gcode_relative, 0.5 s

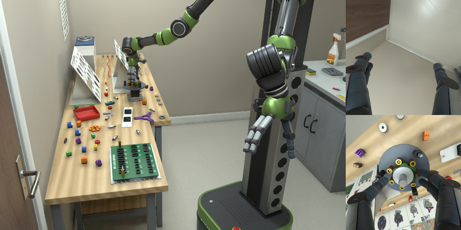R 435 -662 941, -1 -1 -100, 65 76 -1, 65, tips 0 -42 146, 12 40 147, -12 40 146. L 532 685 1185, 33 34 -88, -94 6 -33, 126, tips 0 75 145, 12 -74 147, -12 -74 147. Base. Camera 1101 1258 1654, -40 -81 -43, -90 44 1

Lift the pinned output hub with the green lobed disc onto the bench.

T1 G91 G1 X3.3 Y2.5 Z-10.5 A0.0 B0.0 C0.0 S65.2
